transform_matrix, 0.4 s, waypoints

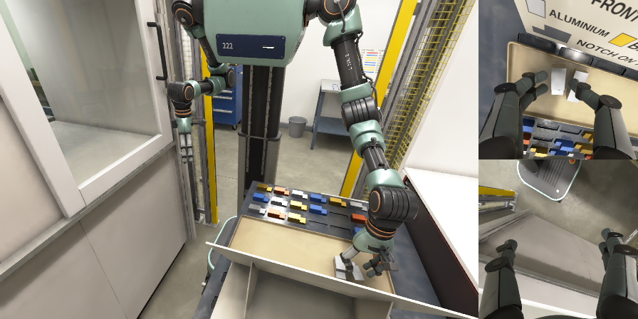R 207 -222 193, 0 0 -100, 85 52 0, 126, tips 0 -75 146, 12 74 147, -12 74 147. L 431 430 65, 0 0 -100, 28 -96 0, 32, tips 0 25 146, 12 -24 147, -12 -24 146. Base. Camera 888 231 620, -82 -27 -51, -33 94 2
right matrix: -0.525 0.851 0.004 0.207 0.851 0.525 -0.003 -0.222 -0.004 0.002 -1.000 0.193; gripper: 0.126; thumb: 0.000 -0.075 0.146; index: 0.012 0.074 0.147; middle: -0.012 0.074 0.147
left matrix: 0.960 0.280 -0.003 0.431 0.280 -0.960 -0.003 0.430 -0.003 0.002 -1.000 0.065; gripper: 0.032; thumb: 0.000 0.025 0.146; index: 0.012 -0.024 0.147; middle: -0.012 -0.024 0.146
base: 0.000 0.000 0.000

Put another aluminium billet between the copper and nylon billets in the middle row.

right matrix: -0.525 0.851 0.005 0.207 0.851 0.525 -0.003 -0.222 -0.005 0.003 -1.000 0.193
left matrix: 0.957 0.289 0.004 0.430 0.289 -0.957 0.001 0.434 0.004 0.000 -1.000 0.042; gripper: 0.031; thumb: 0.000 0.024 0.145; index: 0.012 -0.024 0.146
